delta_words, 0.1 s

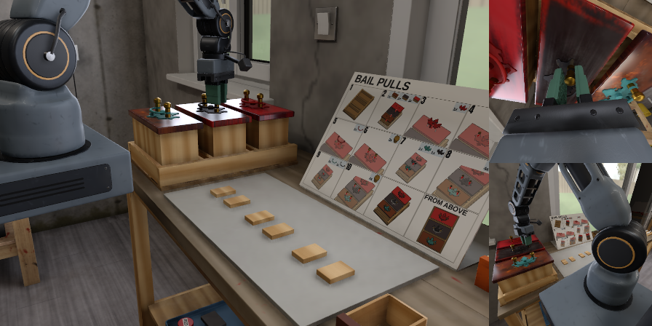R -73 189 1095, 0 100 0, -51 0 -86, 17. Base. Camera 376, 0 32 95, 100 0 0

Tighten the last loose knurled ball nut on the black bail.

R right 0 cw 28 close 17 B500500500
